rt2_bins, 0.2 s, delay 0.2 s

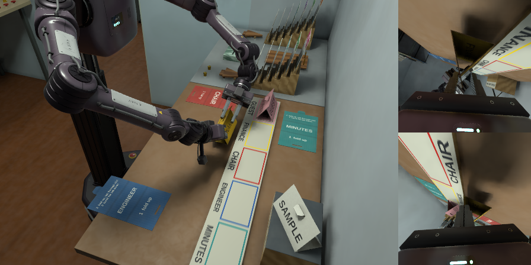R 552 -109 66, 35 72 -59, -86 1 -51, 1. L 548 -37 95, -13 -87 -48, 97 -1 -24, 30. Base. Camera 727 -888 783, -24 71 -66, 94 33 0

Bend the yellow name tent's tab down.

0 129 128 128 128 128 128 255 132 143 151 128 113 128 186 128 128 128
